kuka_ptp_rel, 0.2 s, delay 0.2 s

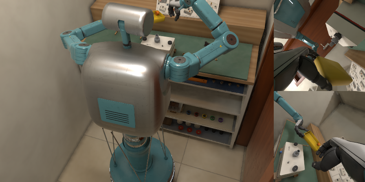R joints 92 40 -49 108 81 -80 16, 526 -111 1122, 11 13 -98, 67 72 17, 26, tips 15 26 125, 21 67 125, 4 67 125. L joints 74 51 -73 88 -5 51 -15, 571 107 1044, 66 -74 12, 74 67 1, 96, tips 13 7 124, 21 -104 124, 4 -104 127. Torso joints 253. Base. Camera -761 -416 1984, 60 29 -74, 32 -94 -10

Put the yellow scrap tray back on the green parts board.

R: PTP_REL {A1 -0.11, A2 -0.08, A3 -0.06, A4 -0.45, A5 0.00, A6 0.13, A7 -0.37}
L: PTP_REL {A1 0.07, A2 -0.35, A3 -0.08, A4 -0.57, A5 -0.06, A6 0.20, A7 0.07}
L: GRIP(81.0)
SET_base({forward -1.5, left 0.1, turn_left -0.01})
